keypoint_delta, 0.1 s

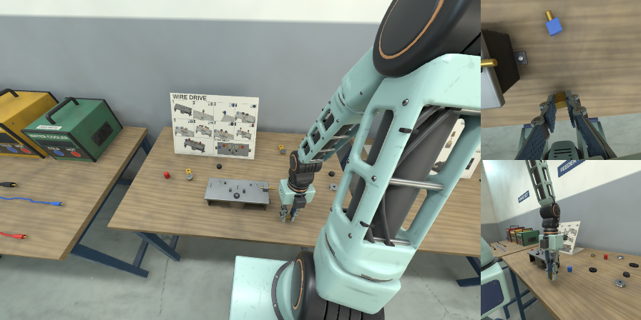R 180 646 267, 1 99 -14, 100 0 9, 20. Base. Camera 692, 0 76 65, 100 0 0

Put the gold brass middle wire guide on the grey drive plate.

R497456503520500501480500499 B500500500
